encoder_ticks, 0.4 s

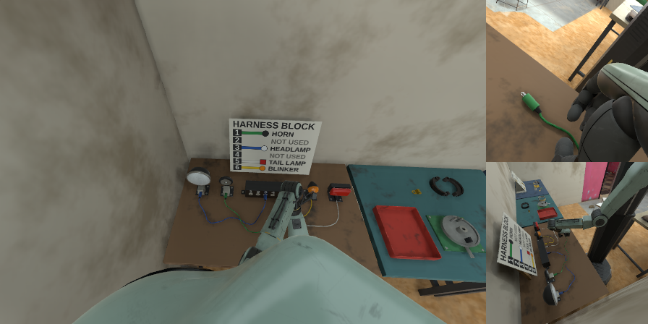R joints 78 19 65 -25 -111 146, 67 -444 45, -7 -9 -99, -70 72 -2, 14, tips 22 33 128, 23 80 131, 8 52 89, -13 48 79. Torso joints 839. Base. Head -51 52. Camera 77 -59 973, 39 -48 -79, -78 -63 0
2939,2269,2789,1763,780,3710,14,22,33,128,23,80,131,8,52,89,-13,48,79,839,0,0,2048,1467,2639

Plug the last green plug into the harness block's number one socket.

3003,2310,2708,1765,804,3717,14,22,33,128,23,80,131,8,52,89,-13,48,80,839,0,0,2048,1467,2639
